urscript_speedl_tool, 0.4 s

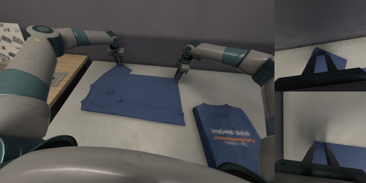R 316 544 519, 0 100 0, -15 0 -99, 40. L -159 536 705, 3 97 25, 99 0 -16, 36. Base. Camera 568, 0 81 59, 100 0 0

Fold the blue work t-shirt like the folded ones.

speedl(in_tool([0.001, -0.001, 0.001, 0.00, 0.00, 0.00]), a=5) # right
rq_move(175) # right
speedl(in_tool([-0.001, 0.000, 0.001, 0.00, 0.00, -0.01]), a=5) # left
rq_move(183) # left
set_base([0.000, 0.000, 0.000])
